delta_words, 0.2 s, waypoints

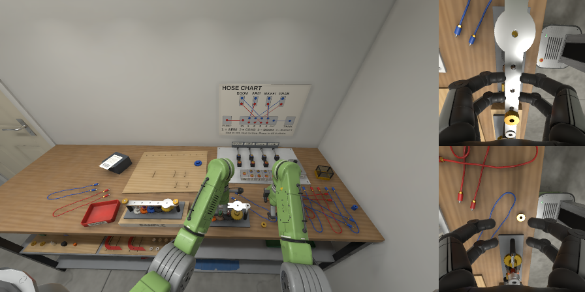R 235 665 361, 0 100 0, -2 0 -100, 48, tips 18 -32 130, 18 32 131, -18 31 131, -18 -31 130. L 7 657 366, 0 100 1, -2 1 -100, 18, tips 18 18 130, 18 -16 130, -18 -16 129, -18 18 130. Base. Camera 778, 0 63 77, 100 0 0

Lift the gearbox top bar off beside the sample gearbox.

R left 10t500500500i500499500m500500500r500500500 L left 24 up 23 away 1 tipaway 0 close 15t501487493i500521488m500521487r500478487 B500500500
